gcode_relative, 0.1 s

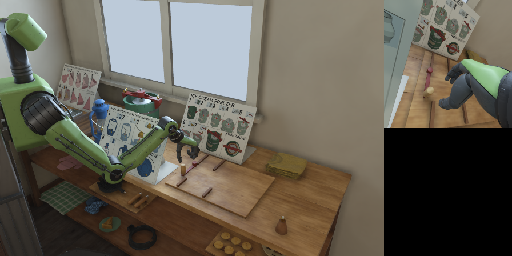R 613 -160 123, -5 0 -100, 100 -1 -5, 51, tips 15 14 124, 24 80 125, 6 80 125, -10 40 66. Base. Camera -33 -1229 918, 48 75 -46, 84 -54 -2

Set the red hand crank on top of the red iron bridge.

G91 G1 X-1.2 Y4.1 Z-1.1 A-0.1 B-0.5 C0.2 S51.6
